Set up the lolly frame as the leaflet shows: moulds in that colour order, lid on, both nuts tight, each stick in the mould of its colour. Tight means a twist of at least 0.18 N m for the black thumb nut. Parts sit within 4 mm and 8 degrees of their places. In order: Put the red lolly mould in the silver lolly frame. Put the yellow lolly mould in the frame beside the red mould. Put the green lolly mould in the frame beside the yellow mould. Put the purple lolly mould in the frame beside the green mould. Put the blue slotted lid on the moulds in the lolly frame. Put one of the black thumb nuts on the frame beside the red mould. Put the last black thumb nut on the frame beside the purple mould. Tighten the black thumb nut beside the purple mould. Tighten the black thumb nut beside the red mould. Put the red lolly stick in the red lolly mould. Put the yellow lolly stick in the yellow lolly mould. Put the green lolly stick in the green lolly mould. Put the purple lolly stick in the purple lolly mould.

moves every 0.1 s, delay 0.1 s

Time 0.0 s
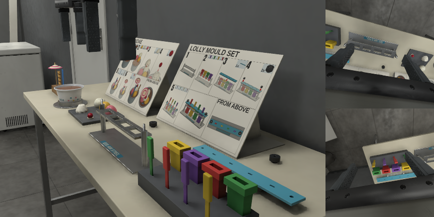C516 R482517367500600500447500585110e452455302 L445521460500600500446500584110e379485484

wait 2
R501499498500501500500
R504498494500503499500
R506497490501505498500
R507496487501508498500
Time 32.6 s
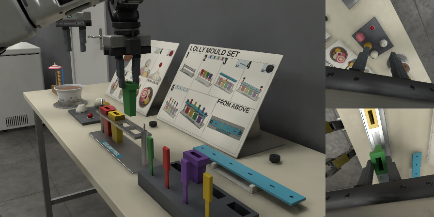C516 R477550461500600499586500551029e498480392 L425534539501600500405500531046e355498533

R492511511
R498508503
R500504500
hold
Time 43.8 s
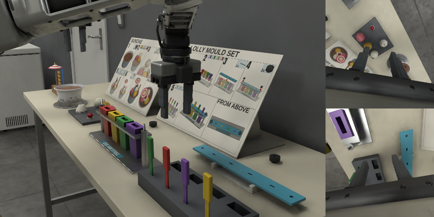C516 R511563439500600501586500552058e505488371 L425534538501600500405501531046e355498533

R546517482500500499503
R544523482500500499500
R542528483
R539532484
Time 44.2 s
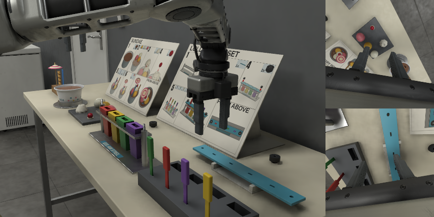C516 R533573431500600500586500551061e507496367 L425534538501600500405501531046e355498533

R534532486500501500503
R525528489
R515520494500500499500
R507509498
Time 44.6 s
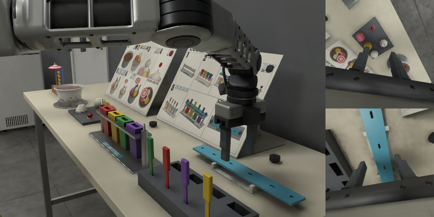C516 R544585426499600500586501550064e507503369 L425534538501600500405501531046e355498533

R502502500
hold
hold
R500508500
R500516500500499500500
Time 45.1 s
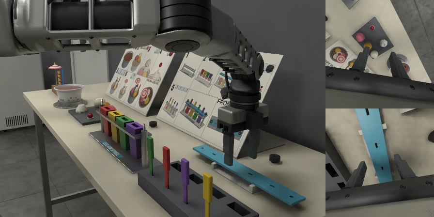C516 R545586426500600500586500551064e508506370 L425534538501600500405501531046e355498533

R500519499
R500515499
R500508499
R500503500
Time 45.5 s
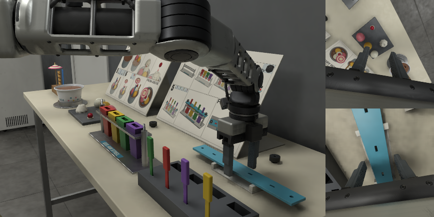C516 R545593425500600500586500551064e507509371 L425534538501600500405501531046e355498533

hold
R500500500500500500460
R500500500500500500460
R500500500500500500460
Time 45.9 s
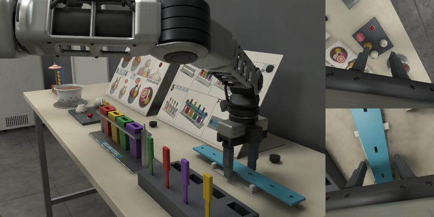C516 R545594425500600500586500551041e507509371 L425534538501600500405501531046e355498533

R500500500500500500490
R500499500500500500490
R500499500500500500490
hold
R500500500
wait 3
R499490501
R497480502
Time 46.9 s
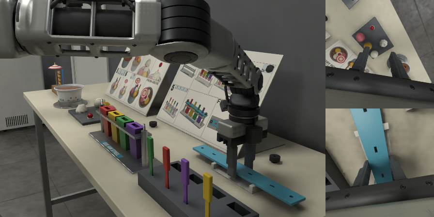C516 R545593425500600500586500551041e507509371 L425534538501600500405500531046e355498533

R488477508
R477479514e500482501
R470478520
R465476524
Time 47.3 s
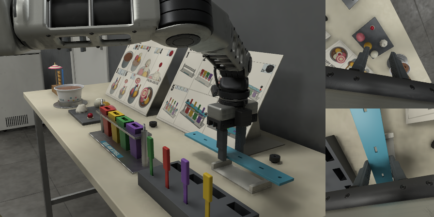C516 R538584430500600500586500551041e507503370 L425534538501600500405500531046e355498533

R462477524
R461478524
R460481525
R459483525
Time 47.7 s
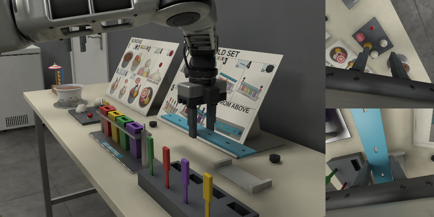C516 R522574440501600500586500551041e507496373 L425535538500600500405500531046e355498533

R459484526e495487520
R460485526e493485524
R459486526
R458488526
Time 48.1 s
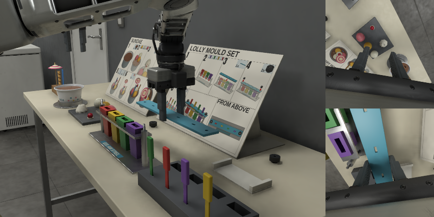C516 R504567451500600500586500551041e504490382 L425535538501600500405500531046e355498533

R456491526
R455494526
R455498526
R458501525
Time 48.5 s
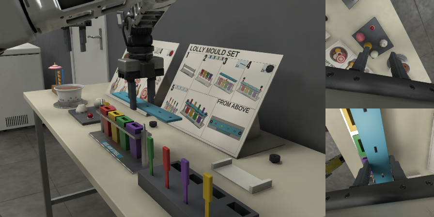C516 R484564463500600500586500551041e500487394 L425534538501600500405500531046e355498533

R466504521
R476506516
R487507509
R495507502
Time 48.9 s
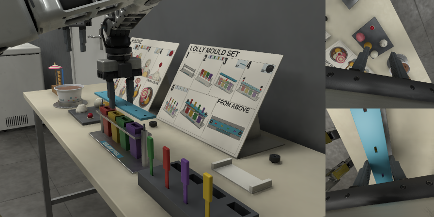C516 R471566471500600500586500551041e494488406 L425534538501600500405500531046e355498533

R500506499
R501504499
hold
hold
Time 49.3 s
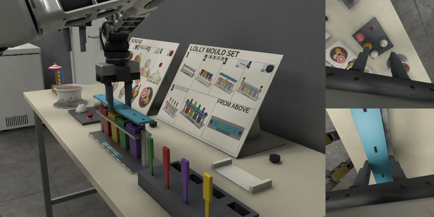C516 R470568471500600500586500551041e494489407 L425534538501600500405501531046e355498533

R500500500
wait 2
R500502499
R500504499
R501504499
R501504500
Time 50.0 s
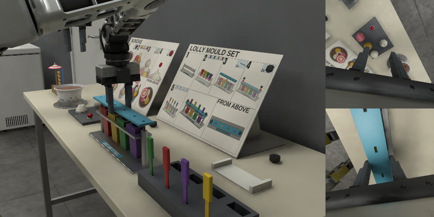C516 R470569471500600500586500551041e494490407 L425534538501600500405501531046e355498533

R500504500
R500504500
R500504500
R500504500
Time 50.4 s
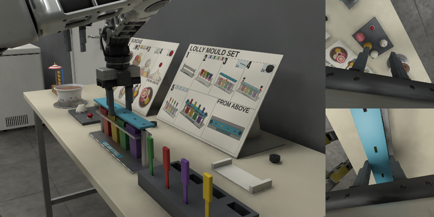C516 R470571471500600500586500551041e494491407 L425534538501600500405501531046e355498533

R500504500
R500505500
R501505500
R501504500e498499503
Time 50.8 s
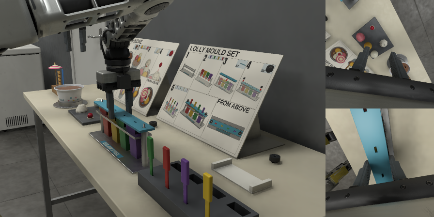C516 R470573471500600500586500551041e494492408 L425534538501600500405501531046e355498533

R500502500
hold
hold
R500501500500500500517 L510507497500488500500
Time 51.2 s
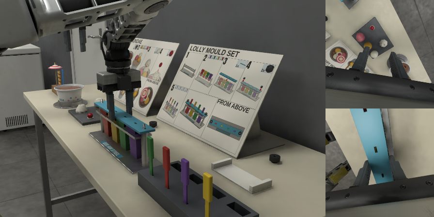C516 R471574471500600500586500551041e494491408 L425534538501600500405501531046e355498533

R500500500 L520513493500476500500
R502490499500501500500 L528518492500469501500
R507479498501503499500 L531521492500464500500
R521476494503509497500 L532523491500462500500
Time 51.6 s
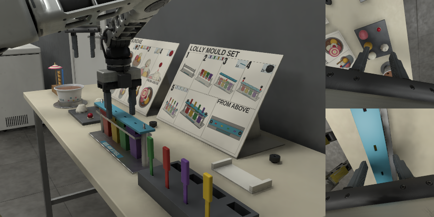C516 R471571470500600500586500550058e494491408 L434541536500600500400500494046e362498534

R535479489505514495497 L531523490500461500500e528499501
R547483486508518494507 L531523490500461499500
R553488484509521493500 L530522491500461499500
R554492484510522493500 L531523491500462500500
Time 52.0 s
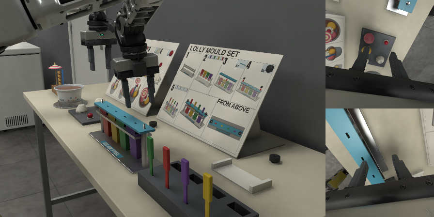C516 R488562466509599509595489529055e498484397 L448551532500600500420500439046e375498535

R553496484511521494497 L532522492500462500500
R553499483512521495500 L532522491500461499500
R553501484512521495500 L532522491501461499500
R553503484513520496500e505505472 L532523491501462500500e533505490
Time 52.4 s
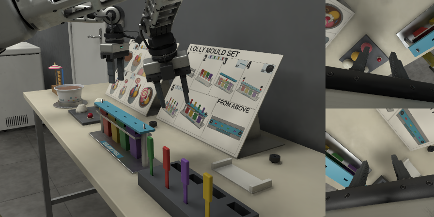C516 R514561458524595522597478489052e503483378 L464562527500600500474500403046e392502532

R553505484514519497497 L532524490500462500500
R554507484514519497500 L532523489500461499500
R553510484514519498500 L532523490500461499500
R553512484515519498500e506527478 L531523490500462499500
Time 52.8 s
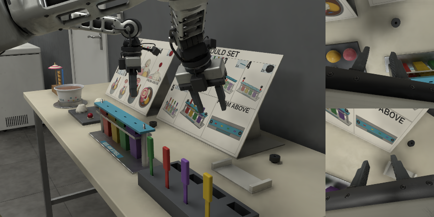C516 R535564452534589531590479461049e505487370 L476571524500600500525500403046e403504528

R552514485516518499500 L530523489501462500500
R551519485516516499500 L528523490501465500500
R548524486515515499497 L524523492500471500500
R539532488513512500500 L514522495500482499500
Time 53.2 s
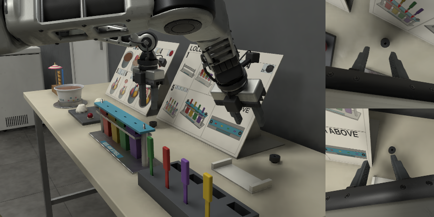C516 R558571445544580541576491435048e507498362 L489581519499600500572500430046e417510520

R529536491510509500500 L505519498500492499500
R516534496506505500500 L501511500
R506528500e500516509
R501517501e500508507
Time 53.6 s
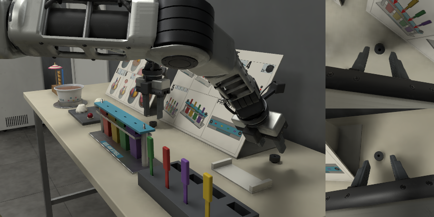C516 R569586442549575545568500426046e507510363 L492588518500600500580500440046e422515515

R500505501500500499500e500502503
hold
hold
R503507506 L499509499
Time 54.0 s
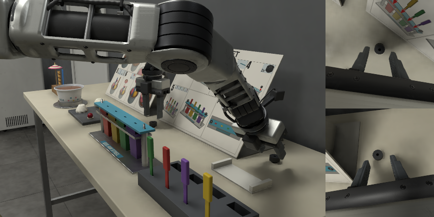C516 R569588442549574545568500426046e507512365 L492588518500600500580500439046e422515516

R507513511 L499518498
R509515512 L500521499
R509513509 L500517500
R505508505 L500510500501500500500
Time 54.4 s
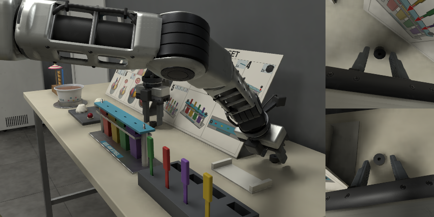C516 R572593446549574545568500427046e507515371 L491595518500600500579500439046e422518514

hold
R501500499
R500500499500500500460 L500499500500500500460
R500500500500501500460 L500499500500500500460
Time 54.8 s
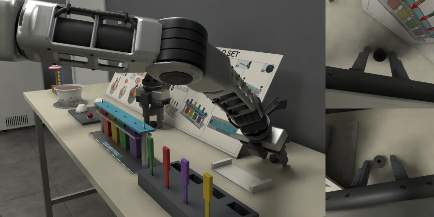C516 R573595447549574545568500427046e507517373 L491596518500600501579500439044e423520514

R500500500500500500465 L500500500500500500472
hold
L500500500
hold
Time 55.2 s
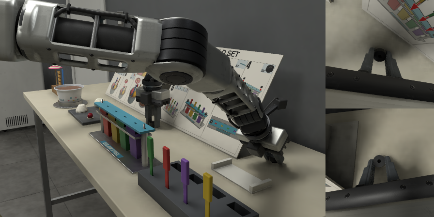C516 R573595447549574545568500427024e507517373 L491596518500600500579500439025e423520514

hold
R496492500499498501500 L496490499500499500500
R489484500497494501500 L491480497500498500500
R475478499493486502500 L482471493500496500500
R461478499489479504500 L473467489500493500500
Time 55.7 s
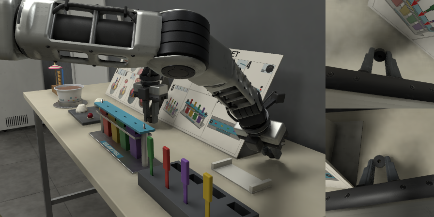C516 R569590447545576546573498431024e507515371 L489591517500600501581500441025e420517517

R454477499489474505500 L466465487499492501500
R450477499490471505500 L463466486499491501500
R448477498492470505500 L462467485499490501500
R447478497493469506500 L461469484500490501500
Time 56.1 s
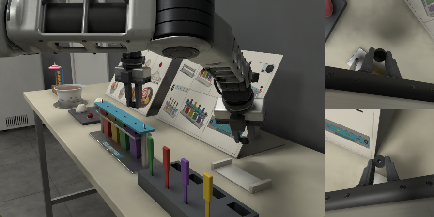C516 R549580446522586546594495465024e507506362 L474576511500600501588500452025e407507527

R448478496495468506500 L459473484500490501500e468482512
R448479496498468505500e497494486 L458478485499490500500e468486510
R448481496501468505500e497496487 L463487486499491501500e472492508
R448483495503468506500 L472494489500493501500
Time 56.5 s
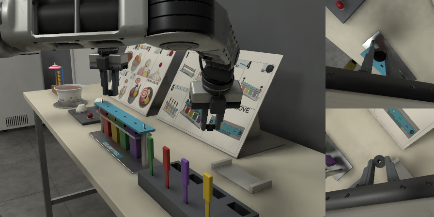C516 R527571444494589545599500512024e506503354 L456565504501600501594500465025e392500532

R450485495505468506500 L485502494500496501500
R451486496507469506500 L496506498
R451488497509470506500 L501506500
R452491497511472506500 L501504500
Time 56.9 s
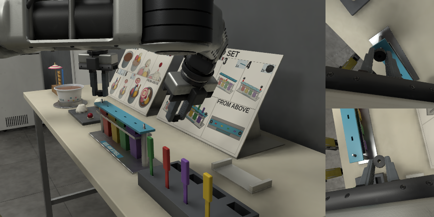C516 R505564442466584543583504556024e505504350 L451565502500600501595501470025e387499533

R459494497510477506500
R470497497508483504500
R484502498505491502500
R495506499
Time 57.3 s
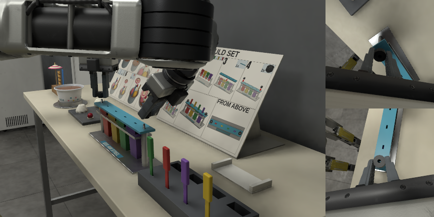C516 R489562440447575541561500579024e505509348 L451566502500600501595501470025e388500533

R500506500500500501500
R501505500e501497503
Re500498500
hold
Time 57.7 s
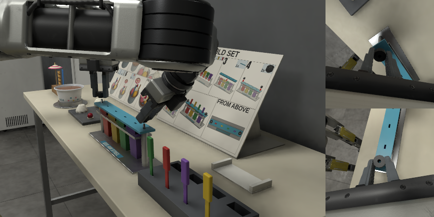C516 R489564440447574541561500579024e505509348 L451566502500600501595501470025e388500533

hold
L500501500
hold
hold
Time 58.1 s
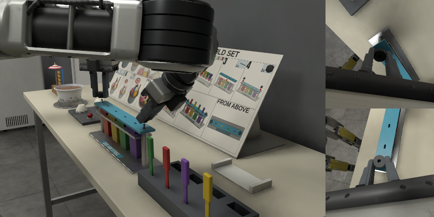C516 R489564440447574541561500579024e505510348 L451566502500600501595501470025e388500533

R500501500 L501500499499500500500
R500504500 L502501499
R500505500 L503502499499500500500
R500504500 L502504500
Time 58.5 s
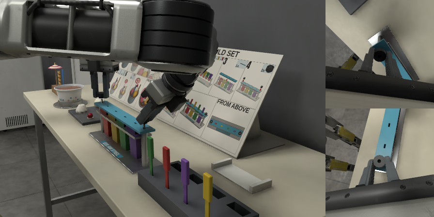C516 R489565440447574541561500579024e505510348 L452567502500600500595500470025e388500533

R500504500 L500504500
R500504501 L500504500
R500504501 L500504500
R500500500 L500500500
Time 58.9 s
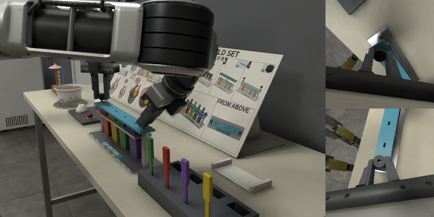C516 R489567440447574541561500579024e505511349 L452568502500600500595500470025e388501533

hold
hold
R500499500
hold
hold
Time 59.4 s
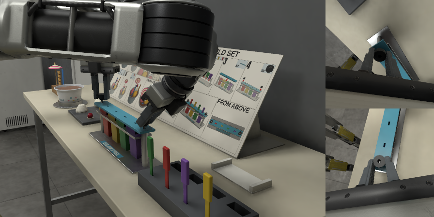C516 R489567440447574541561500579024e505511348 L452568502500600499595500470025e388501533

hold
L500501500
L500502500499500500500
hold
L500503500
hold
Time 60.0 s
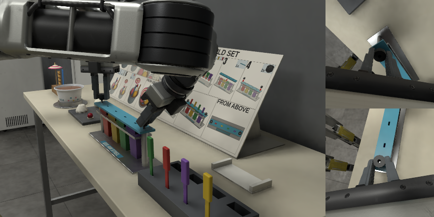C516 R489567440447574541561500579024e505511348 L452568502500600499595500470025e388501533

L500502500
hold
L500500499
L500501499
L501502500
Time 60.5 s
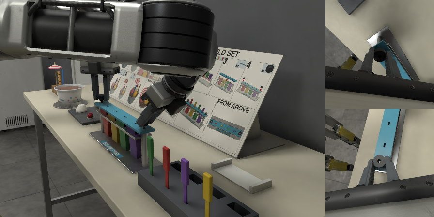C516 R489567440447574541561500579024e505511348 L452568502500600499595500470025e388501533

hold
hold
L500500499
hold
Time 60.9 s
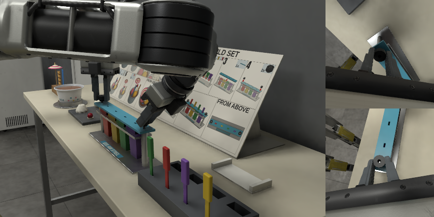C516 R489567440447574541561500579024e505511348 L452569502499600499595500470025e388501533

hold
L501501500
L501502500
hold
hold
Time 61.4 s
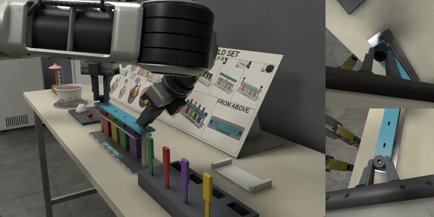C516 R489567440447574541561500579024e505511348 L452569502499600499595500470025e388502533

hold
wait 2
R500502500
R500503500
R501503500
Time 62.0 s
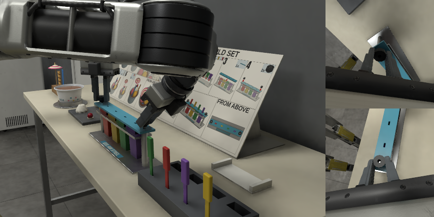C516 R489567440447574541561500579024e505511348 L452569502499600499595500470025e388502533

R501502500
hold
hold
R501501500500500499516
hold
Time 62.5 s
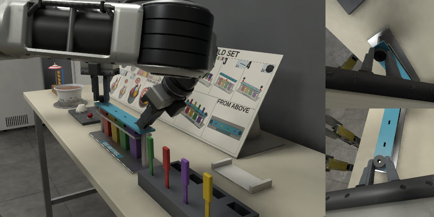C516 R489568440447574541561500579025e505511349 L452569502499600499595500470025e388502533

R500501501
hold
R500500500499496499500
R500499500497489496500
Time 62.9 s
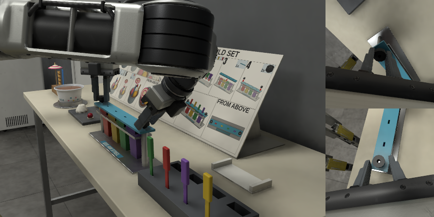C516 R489568440447575540560500580040e505511349 L452569502499600499595500470025e388502533

R499499500495480491500
R500500500493471486500
R500501500493466483500
R499502500496465482500e503486535
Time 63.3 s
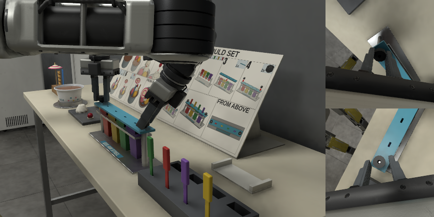C516 R489568440451586515529500596040e507508359 L452569502499600499595500470025e388502533

R500502499499465482500
R500502499501465481500
R500502499503465481500
R501501500505465482500e499488507
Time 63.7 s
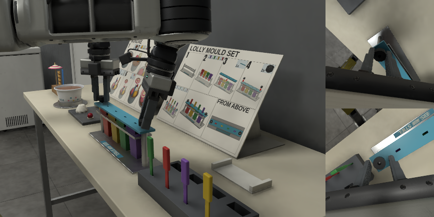C516 R488569440479598493469500595040e507502373 L452569502499600499595500470025e388501533

R502502500507466485500
R501501500508466488500
R501500500507465492500
R501501500503465497500e500497496
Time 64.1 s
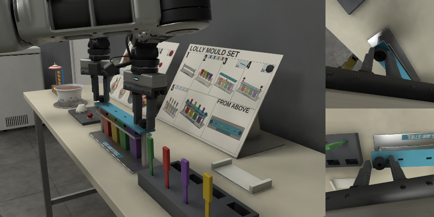C516 R489569440500600499425500566040e507500372 L452569502499600499595500470025e388501533

R500501501501473500460
R500500501500487500500
hold
hold
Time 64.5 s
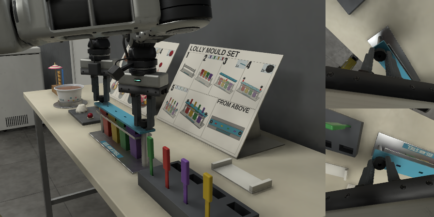C516 R489569440500600500411500545025e507499372 L452569502499600499595501470025e388502533

hold
hold
R500500500500512500500 L501500500500512499500
R500500500500525500500 L501500500500525499500
R500500500500539500500 L501500500500539499500
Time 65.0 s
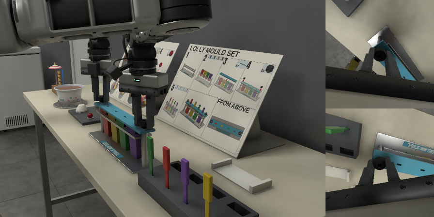C516 R489569440500600500417500556025e507499372 L452569502499600499591500459024e388502533

R500500500500550500500 L501500500500550498500
R500500500500554500500e500497501 L502500500499555498500e498499500
R500500500500555500500 L502500500499555498500
R499500500500555500500 L502501500499555498500
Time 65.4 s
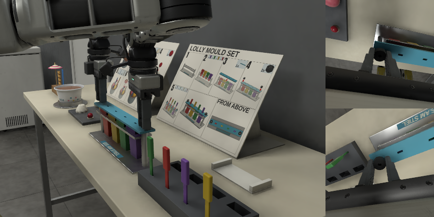C516 R489569440500600500487500599025e507499372 L451569502499600499530500405024e388502533

R499500500500555500500 L502501499499556498500
R499501501500555500500e500496500 L502501499499556498500
R500501501500555500500 L502501499498556498500
R500501501500555500500 L502501499498556499500e500500500
